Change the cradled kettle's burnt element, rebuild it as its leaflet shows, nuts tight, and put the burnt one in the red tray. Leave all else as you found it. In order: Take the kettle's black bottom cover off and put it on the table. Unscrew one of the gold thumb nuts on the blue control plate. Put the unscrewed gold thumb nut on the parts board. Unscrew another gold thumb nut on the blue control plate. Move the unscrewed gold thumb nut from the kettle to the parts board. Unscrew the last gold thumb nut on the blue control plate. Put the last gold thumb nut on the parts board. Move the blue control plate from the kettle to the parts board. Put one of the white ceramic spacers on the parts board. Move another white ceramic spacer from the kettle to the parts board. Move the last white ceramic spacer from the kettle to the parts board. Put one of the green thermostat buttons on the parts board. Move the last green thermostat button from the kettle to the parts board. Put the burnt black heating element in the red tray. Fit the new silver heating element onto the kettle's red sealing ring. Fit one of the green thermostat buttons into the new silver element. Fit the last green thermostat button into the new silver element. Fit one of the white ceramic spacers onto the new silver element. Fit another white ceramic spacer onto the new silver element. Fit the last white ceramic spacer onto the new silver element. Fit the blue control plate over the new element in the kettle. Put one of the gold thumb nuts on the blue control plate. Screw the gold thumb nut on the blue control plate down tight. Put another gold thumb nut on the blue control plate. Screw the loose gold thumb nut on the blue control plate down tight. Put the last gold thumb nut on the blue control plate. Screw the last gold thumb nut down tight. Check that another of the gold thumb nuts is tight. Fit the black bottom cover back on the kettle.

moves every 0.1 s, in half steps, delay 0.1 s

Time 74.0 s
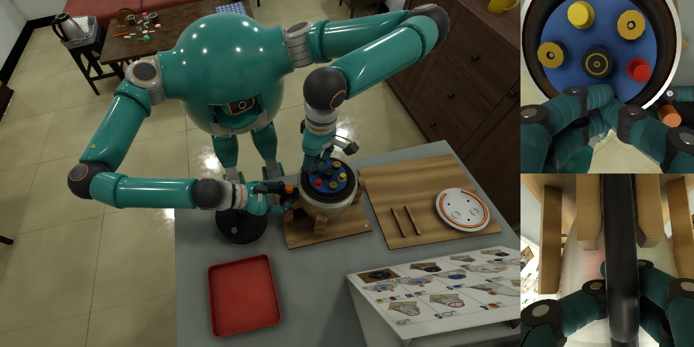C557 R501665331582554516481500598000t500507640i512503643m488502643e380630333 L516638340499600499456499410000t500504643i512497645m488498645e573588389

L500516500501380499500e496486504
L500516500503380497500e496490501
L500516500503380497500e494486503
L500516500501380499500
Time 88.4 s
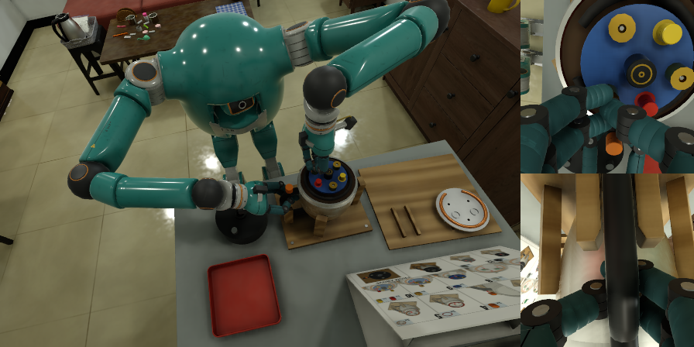C557 R501665331582554516481500598000t500508640i512503643m488501643e380630333 L516638340499600499542500409000t500503644i512496645m488498645e572585390

L503518497501378499500t500496498i500504499
L501518499503378497500t500495498m500505498
L501518499503378497500t500494497i500505498m500506498
L503518500501386499500t500493497i500505498m500507498e494486506
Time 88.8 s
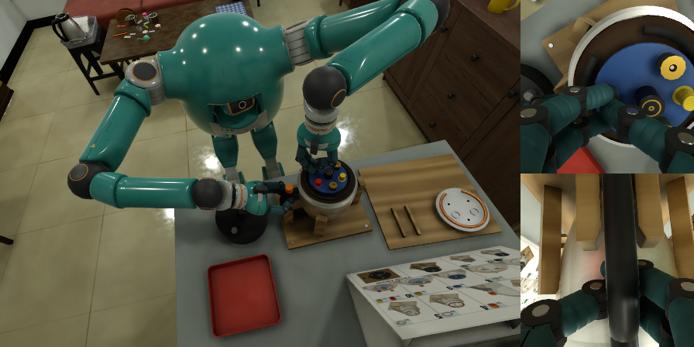C557 R501665331582554516481500598000t500508640i512503643m488501643e380630333 L516638340500600499599500486000t500503643i512496645m488498645e571581391

L503518500501416499500
L503518500503448500500
L501518501503464500500
L501518501501468499500i500505498
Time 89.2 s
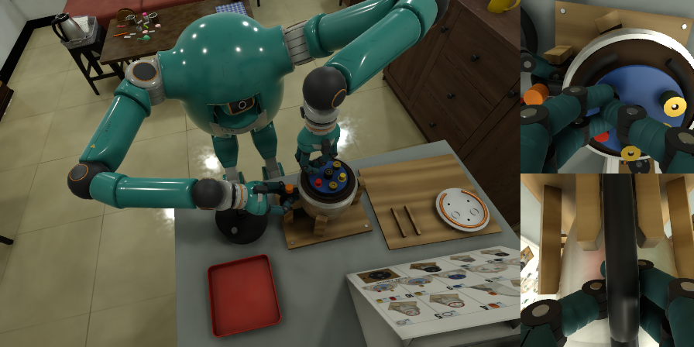C557 R501665331582554516481500598000t500508640i512503643m488501643e380630333 L516638340500600499595501531000t500503644i512496645m488498645e570578392

L501518501501468499500
L501518501503468500500
L500518500503470500500e490484504
L499516501503472500500e472450517
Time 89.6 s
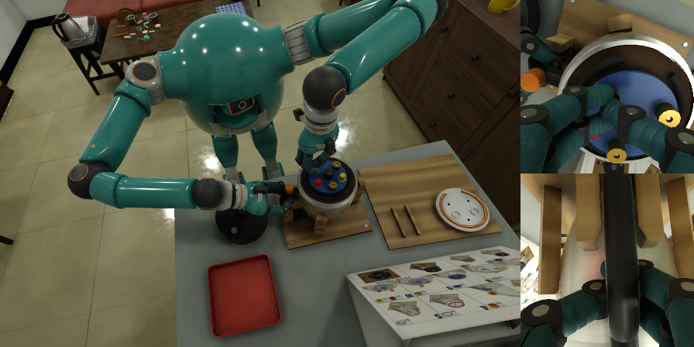C557 R501665331582554516481500598000t500508640i512503643m488501643e380630333 L516638340500600499587501549000t500503644i512496645m488498645e570578393

L501504501503480500500e473454518
L501492501
L501490501500496500500
hold
